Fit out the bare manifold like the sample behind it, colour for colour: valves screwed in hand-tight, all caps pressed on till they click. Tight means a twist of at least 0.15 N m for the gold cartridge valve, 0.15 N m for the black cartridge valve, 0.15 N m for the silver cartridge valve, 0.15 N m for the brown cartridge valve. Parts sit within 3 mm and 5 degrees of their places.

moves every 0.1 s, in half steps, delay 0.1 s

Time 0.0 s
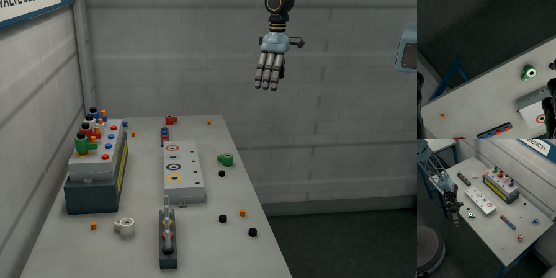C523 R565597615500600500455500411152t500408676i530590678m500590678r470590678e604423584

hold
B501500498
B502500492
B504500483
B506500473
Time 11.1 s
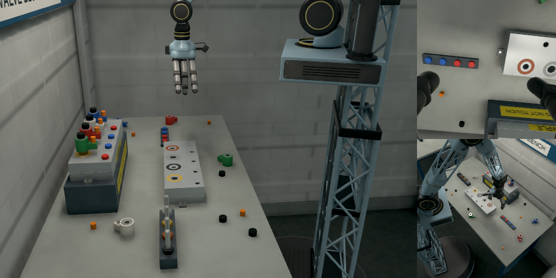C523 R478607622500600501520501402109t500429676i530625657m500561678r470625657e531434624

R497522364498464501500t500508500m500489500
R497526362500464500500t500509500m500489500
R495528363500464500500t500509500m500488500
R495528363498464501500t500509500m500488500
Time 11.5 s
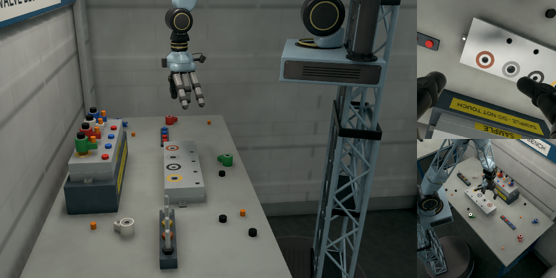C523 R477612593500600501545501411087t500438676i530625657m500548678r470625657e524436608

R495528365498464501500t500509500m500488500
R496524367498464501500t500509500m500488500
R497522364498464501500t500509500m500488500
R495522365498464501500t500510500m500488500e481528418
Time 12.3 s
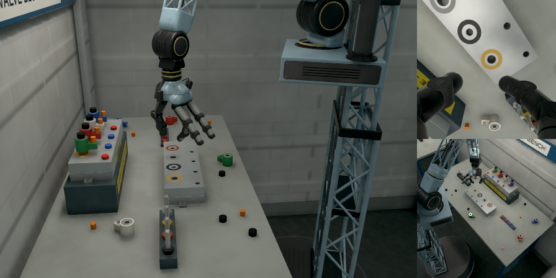C523 R475623536501600500584500446043t500459676i530625657m500525678r470625657e512449575

R498528368498464501500t500513499
R498528368499464502500t500504499i500499501m500494499r500499501
R499526364499464502500t500502500i500500499m500499500r500500499
R497526364498464501500t500503500i500500499m500501500r500500499
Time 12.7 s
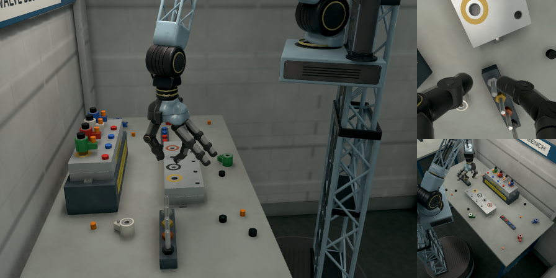C523 R475629508500600500595500470028t500470676i530624657m500522678r470624657e508459561

R494526365498464501500t500504499i500500501m500497499r500500501
R491528370498466501500t500501500i500501500m500502500r500501500e490564432
R494528373499468502500t500502500e494566431
R499528393499472502500e495562443
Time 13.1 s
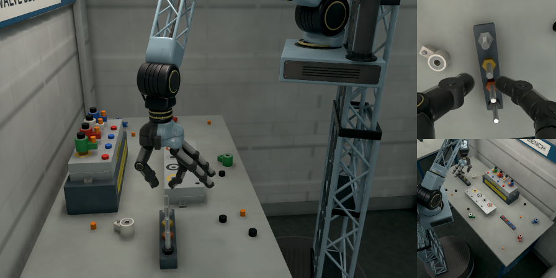C523 R473635480501600500600499495026t500473676i530625656m500521677r470625656e504473547

R499528418499478502500t500502500
R497528451498486501500
R500526475498492501500
R498518494
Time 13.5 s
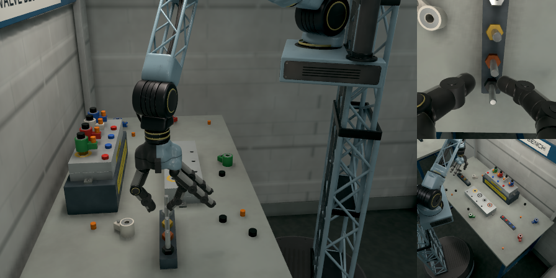C523 R473641464501600500600499510026t500474676i530625657m500523678r470625657e503485537

hold
hold
hold
hold
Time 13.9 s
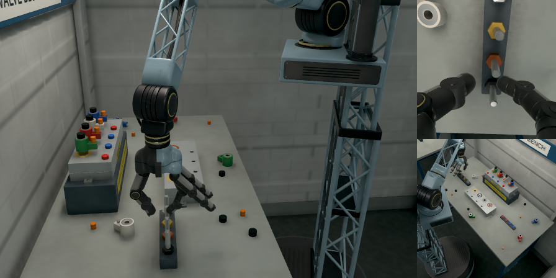C523 R473642464500600500599500510026t500474676i530625657m500523678r470625657e502487536

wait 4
R507500502
R511502503
R516508504
R516514504500498500500
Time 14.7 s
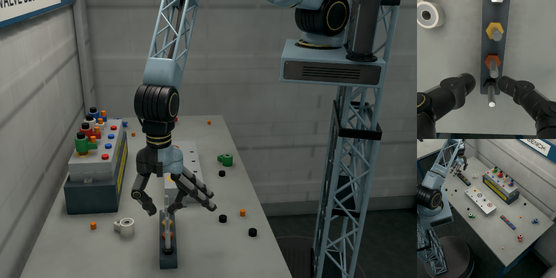C523 R474643464500600500599500510026t500474676i530625657m500523678r470625657e503487536

R513522503
R509526502
R502526501
R500522500t500501500m500499500
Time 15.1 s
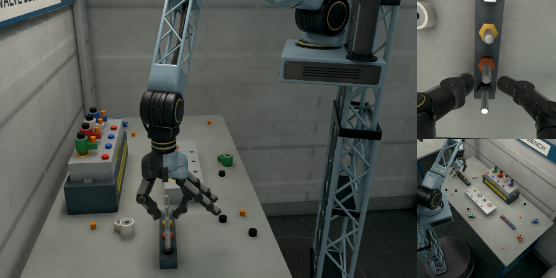C523 R477647465500600500599500511026t500474676i530625657m500523678r470625657e503489534

R500516500t500505500m500496500
R500510500
R500504500m500496500
Rt500505500m500496500
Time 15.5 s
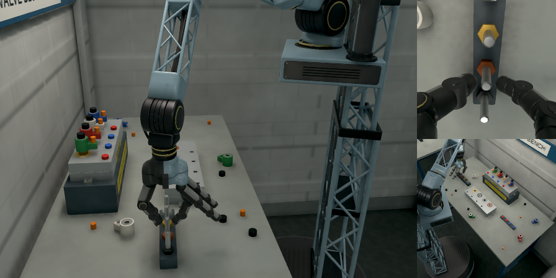C523 R477651465500600500599500511020t500477676i530625657m500521678r470625657e502491533

Rm500496500
Rt500504500m500496500
Rt500504500m500496500
Rt500499500m500496500
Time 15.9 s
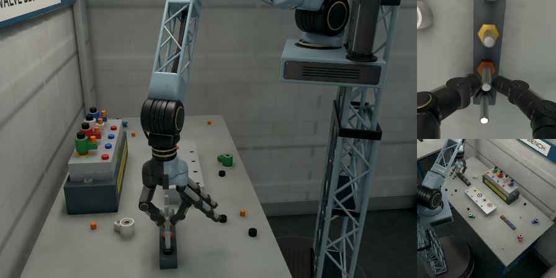C523 R477651465500600500599500511012t500481676i530625657m500517678r470625657e502491533

R500496500t500502499m500496499
R500484500t500507497i500497503m500489495r500497503
R500466500t500514494i500493506m500482491r500493506
R500450500t500515494i500491508m500480491r500491508
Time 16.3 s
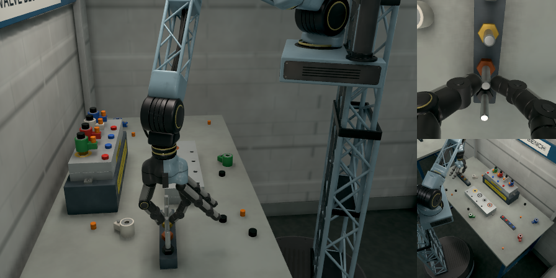C523 R476649464500600500599500511009t500482676i530623658m500514677r470623658e502491533

R501438504500498500500i500492507r500492507
R499424513500496500500i500492506r500492506
R498416523500496500500i500492506r500492506
R499416542500494500500i500494504m500480491r500494504
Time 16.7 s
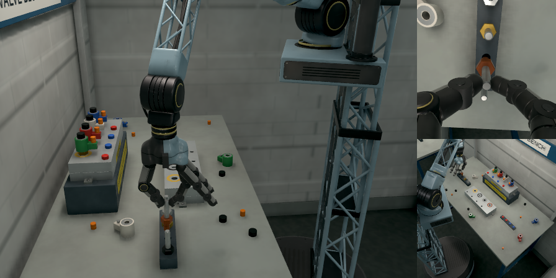C523 R476635466500600499599500513007t500484675i530613667m500514677r470613667e504481538

R499426560502494499500i500495503r500495503
R498442577501494498500
R495456592501492498500i500496502r500496502
R494468611499492498500i500495503r500495503e505446573
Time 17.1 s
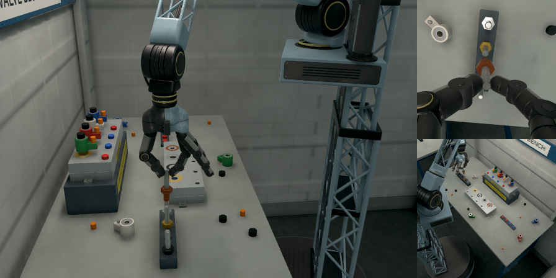C523 R476621479500600499598500517007t500484675i530607671m500514677r470607671e506467550

R493476624500492500500i500494503r500494503e506448579
R494488634502492499500e501458584
R491498641501490498500e498468587
R492508645501490498500i500496502r500496502e498474585
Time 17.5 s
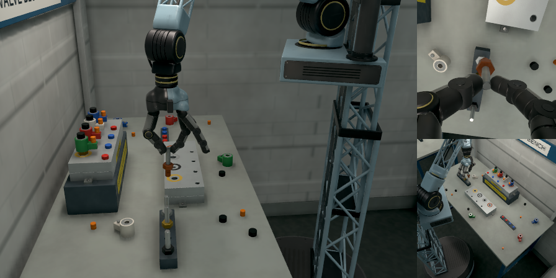C523 R475617506499600500597501524007t500484675i530601674m500514677r470601674e508457566

R495514646500490500500
R493518647500490500500
R491522645502490499500i500497501r500497501
R490524641502492499500
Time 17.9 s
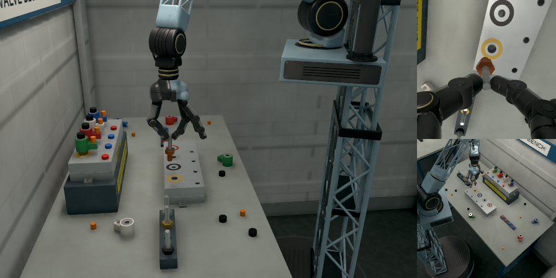C523 R473620536500600499595501531007t500484675i530597675m500514677r470597675e507452584

R491522639502492499500
R493522638500490500500
R493524638500490500500
R496524635502492499500e499508581
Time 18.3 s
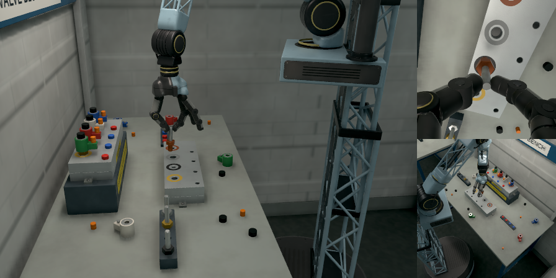C523 R471625566500600499593501538007t500484675i530595676m500514677r470595676e506452602

R494520626502492499500e502510578
R497522606500492500500e501512566
R497526583500494500500
R497528550
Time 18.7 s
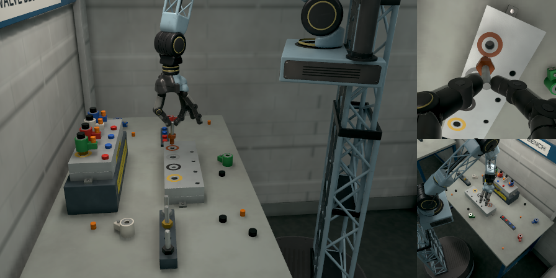C523 R470631590500600499590500543007t500484675i530595676m500514677r470595676e506455619

R497526521
R500516506
hold
hold
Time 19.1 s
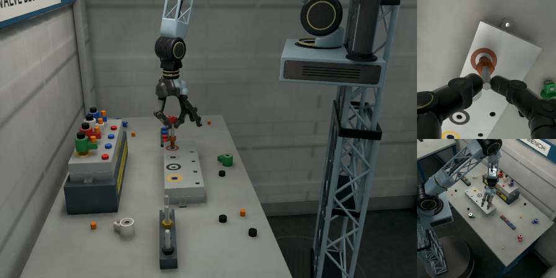C523 R470635595500600500590500544007t500484675i530595676m500514677r470595676e503458623

hold
R499500498
hold
hold
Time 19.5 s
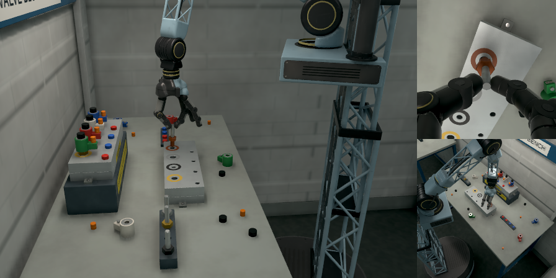C523 R470635595500600500590500544007t500484675i530595676m500514677r470595676e503458622

R499500498
R499502496
R499502496
R499504498
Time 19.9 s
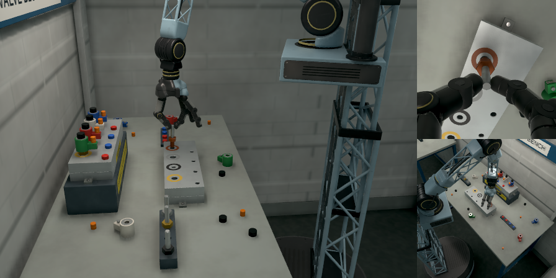C523 R470636595500600500590500544007t500484675i530595676m500514677r470595676e503459622

R500506500
R500510500
R500510500
R500510500
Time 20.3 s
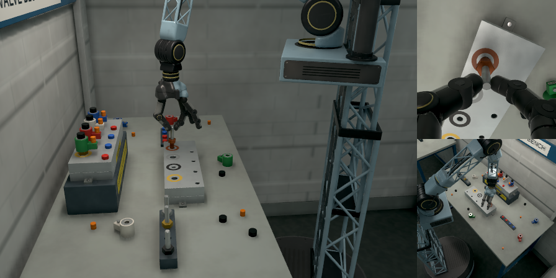C523 R470637594500600500590500544007t500484675i530595676m500514677r470595676e502460621

R500510500
R498510501
R496510501
R496508501
